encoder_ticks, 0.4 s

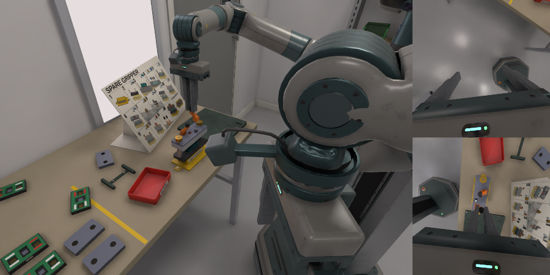R joints 111 32 -97 98 -72 91 10, 600 -143 211, 0 0 -100, 82 -57 0, 14. L joints -14 124 24 113 123 -83 32, 462 430 275, 0 0 -100, 0 -100 0, 128. Torso joints 604. Base. Camera 563 588 604, -2 -81 -59, -100 3 -1
3312,2412,940,3165,1231,3084,2164,14,1892,3464,2318,3333,3452,1102,2417,128,604,0,0,2048

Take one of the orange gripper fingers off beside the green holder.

3300,2536,920,3218,1200,3084,2094,0,1892,3464,2318,3333,3452,1102,2416,128,604,0,0,2048
